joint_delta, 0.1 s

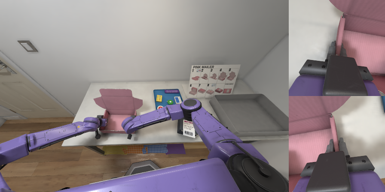R joints 68 13 73 97 -115 -101 140, 460 3 28, 53 -14 -84, -19 -98 4, 18. L joints 75 61 67 112 -134 -52 82, 499 234 25, 51 -9 -85, -21 -98 -2, 14. Torso joints 815. Base. Head -9 50. Camera 121 -15 727, 63 -10 -77, -16 -99 0

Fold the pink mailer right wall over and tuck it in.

R491480492467502498497496 L490496501497473503514495 T499 B500500500
